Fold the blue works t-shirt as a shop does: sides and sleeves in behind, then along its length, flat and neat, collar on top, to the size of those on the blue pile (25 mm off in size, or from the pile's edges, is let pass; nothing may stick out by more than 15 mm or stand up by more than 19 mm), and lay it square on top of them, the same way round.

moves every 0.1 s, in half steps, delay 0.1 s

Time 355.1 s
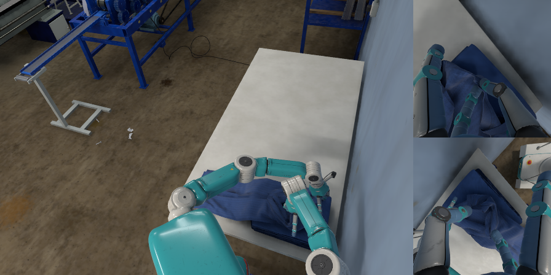C548 R558781400521597506410517539045t500471623i593500611m500529623r404500609e556722325 L599830443533594495589467468000t500504625i575500622m500491625r417500619e509770448

L512512498500504496500
L512512496
L513510499500502496500
L512512498500504496500
L507508499
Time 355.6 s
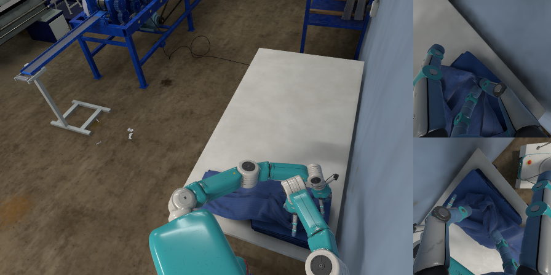C548 R558781400521597507410517539045t500471623i593500611m500529623r404500609e556723324 L602834443536593493587464465000t500504625i575500622m500491625r417500619e512773443

hold
hold
hold
hold
hold
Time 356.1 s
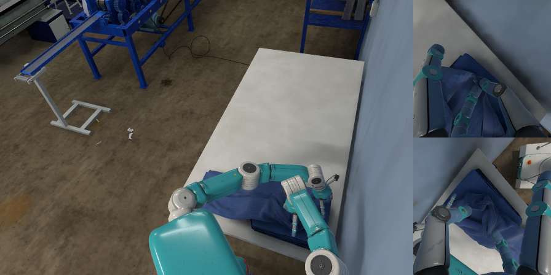C548 R558781400521597506410517539045t500471623i593500611m500529623r404500609e556723325 L603835443536593493586464464000t500504625i575500622m500491625r417500619e512774442

hold
hold
Lr497500498
Lt500492494i505500497m500514491r496500498
Lt500508498i514500492m500498496r491500493
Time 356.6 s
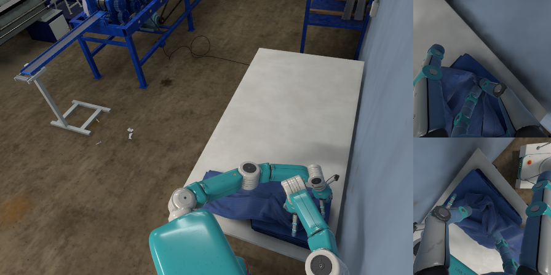C548 R558782400521597506410517539045t500471623i593500611m500529623r404500609e556723325 L603835443536593493586464464000t500504625i575500622m500491625r417500619e512774442

Lt500518499i514500491m500487498r493500495
Lt500519499i511500493m500484499r490500492
Li510500493r493500494
Lt500505500i508500494m500493501
Lt500501500r497500497
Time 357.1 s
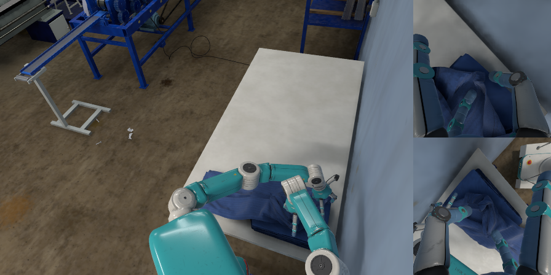C548 R558782400521597506410517539045t500471623i593500611m500529623r404500609e556723325 L603835443536593493586464464033t500524623i593500611m500477623r407500611e512774442

hold
hold
hold
L503496499
L505494498501500498500
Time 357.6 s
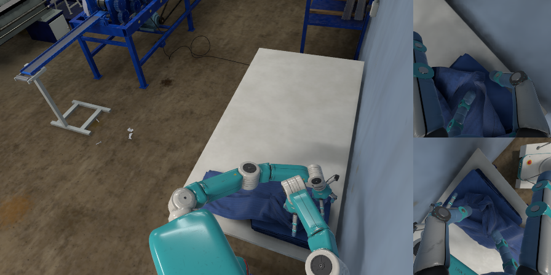C548 R558781400521597506410517539045t500471623i593500611m500529623r404500609e556723325 L603835443536593493586464464035t500524623i596500609m500476623r407500611e512774442

L506494496
L506492496501500498500
L503482499
L497470501
L494464504
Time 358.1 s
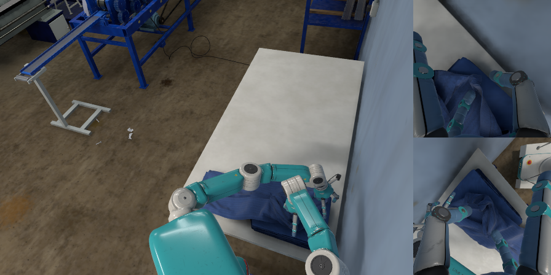C548 R558782400521597506410517539045t500471623i593500611m500529623r404500609e556723325 L605833443537593493586463464035t500524623i596500609m500476623r407500611e514773440

L492464503
L495466502
L494464504
L484452513501500503500
L472438525502502505500
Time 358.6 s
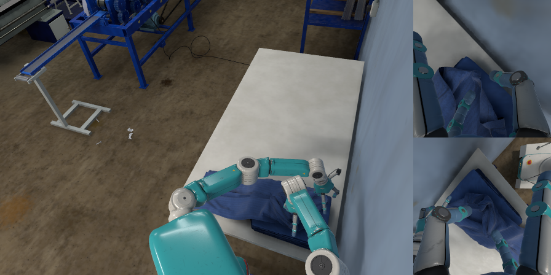C548 R558782400521597506410517539045t500471623i593500611m500529623r404500609e556723325 L604824444537593493586463464035t500524623i596500609m500476623r407500611e512769445

L466434529502502505500
L466436529501502507500
L468434530501502507500
L471434529503502508500
L469434528503502508500
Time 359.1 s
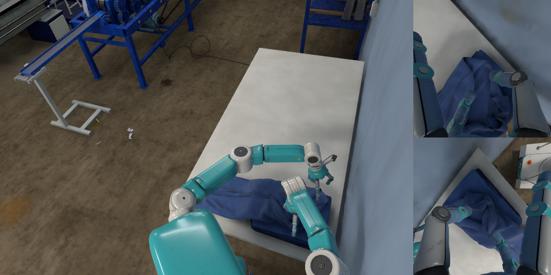C548 R558782400521597506410517539045t500471623i593500611m500529623r404500609e556723325 L595806452532595495587469462035t500524623i596500609m500476623r407500611e506759453

L470438527502502505500
L482460518501500503500
hold
hold
L499498497
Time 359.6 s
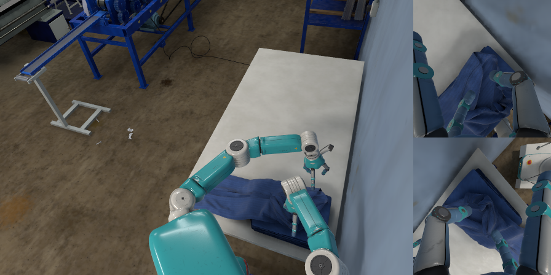C548 R558782400521597506410517539045t500471623i593500611m500529623r404500609e556723325 L591796457528596496588472461035t500524623i596500609m500476623r407500611e504753457

R493496497 L497498497
R473492487503500499500 L495502491502502501500
R454488475 L493508484501502503500
R446486469503502499500 L491508479501502503500
R443486470504502500500 L492508477
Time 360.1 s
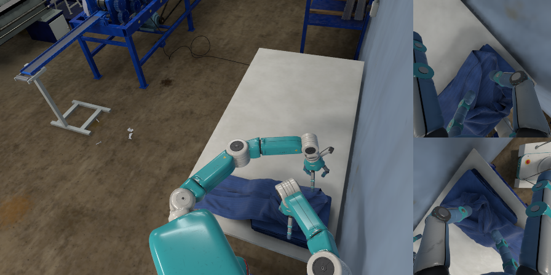C548 R552780396522597508410517539045t500471623i593500611m500529623r404500609e556721322 L590798455527596496588474460035t500524623i596500609m500476623r407500611e503753457

R443486470505500498500 L493510480501502503500
R444486468 L493510480
R444486468503502499500 L494508478501502503500
R445488471504502500500 L493510480501502503500
R456490480 L491526470503504503500
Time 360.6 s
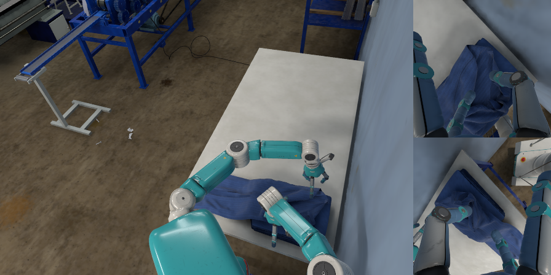C548 R537777388524596512411517541045t500471623i593500611m500529623r404500609e555713318 L588801449525597497588476458035t500524623i596500609m500476623r407500611e503755457

R471494486 L487542462502504505500
R476498490501500498500 L487548458501502507500
R476498490503500499500 L486546460501502507500
R476496490 L484544459502502505500
R476496490503500499500 L485546457502504505500
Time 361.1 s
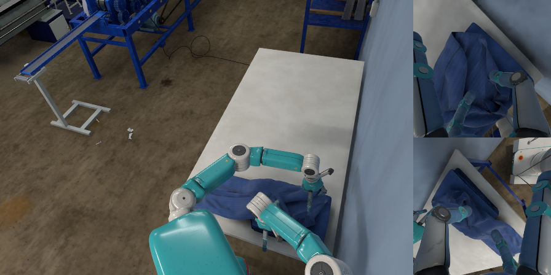C548 R529777385525596514411517542045t500471623i593500611m500529623r404500609e553710317 L585814439519598498588482455035t500524623i596500609m500476623r407500611e504760456

R476498490 L487550458501504507500
R478496491 L487544462502502505500
R485496494 L491524475503502503500
R493496497
L498496499500500500500
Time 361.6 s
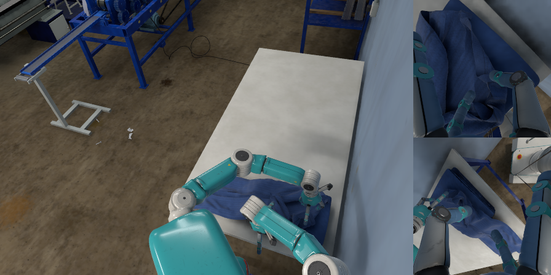C548 R524777383525596515411517542045t500471623i593500611m500529623r404500609e551708317 L583825430515599500587487453035t500524623i596500609m500476623r407500611e506765453

hold
hold
L498500499
L498504499
L498508499
L496508498
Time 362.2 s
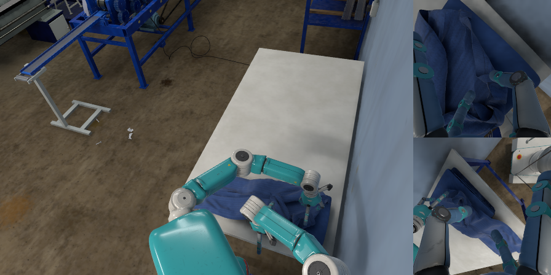C548 R524777383525596515411517542045t500471623i593500611m500529623r404500609e551708317 L582825430515599500587487453035t500524623i596500609m500476623r407500611e506766453

L496506498
L496506498
L496508498
L497508497
L497506497
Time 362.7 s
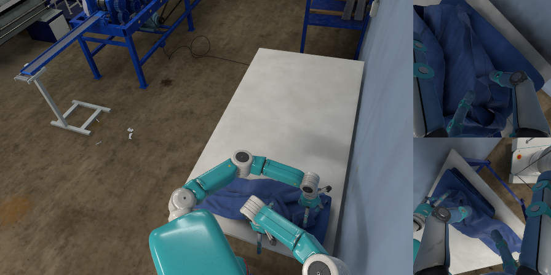C548 R524777383525596515411517542045t500471623i593500611m500529623r404500609e551708317 L582829430515599500587487453035t500524623i596500609m500476623r407500611e506767453

L496506498
L498506499
L498508499498498499500
L496508498
L496506498500500500500
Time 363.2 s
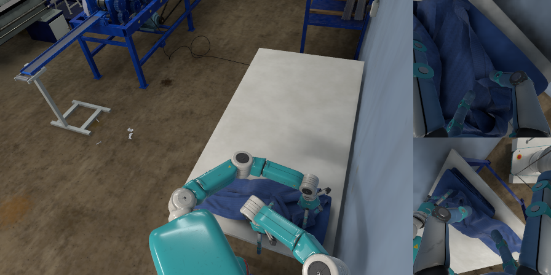C548 R524777383525596515411517542045t500471623i593500611m500529623r404500609e551708317 L582832430515599499588486454035t500524623i596500609m500476623r407500611e506769453

L496506498
L498508499
L498506499
L498506499
L499506497
